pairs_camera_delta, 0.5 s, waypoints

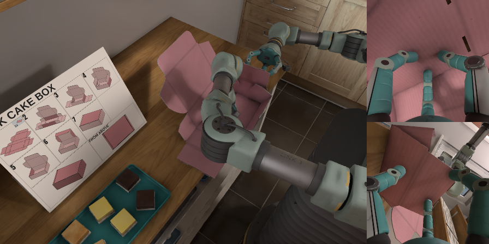R 277 -176 1069, -49 76 -44, -6 -53 -85, 82, tips 0 -50 147, 37 27 146, -44 25 146. L 126 -18 1047, -1 61 79, -59 64 -50, 38, tips 0 27 146, 21 -16 146, -23 -14 146. Base. Camera 1686, 1 -62 -78

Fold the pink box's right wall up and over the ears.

R: position x=-24 y=-5 z=+2 rotation rx=+1.8 ry=+0.8 rz=-0.6 grip=+2 thumb thumb_x=+0 thumb_y=+0 thumb_z=+0 index index_x=+6 index_y=-2 index_z=+1 middle middle_x=+0 middle_y=+0 middle_z=+1 | L: position x=+1 y=+8 z=+6 rotation rx=-0.5 ry=+0.2 rz=-0.1 grip=+10 thumb thumb_x=+0 thumb_y=+5 thumb_z=+2 index index_x=+12 index_y=+4 index_z=+2 middle middle_x=-1 middle_y=-1 middle_z=+1 | base forward=+0 left=+0 turn_left=+0.0
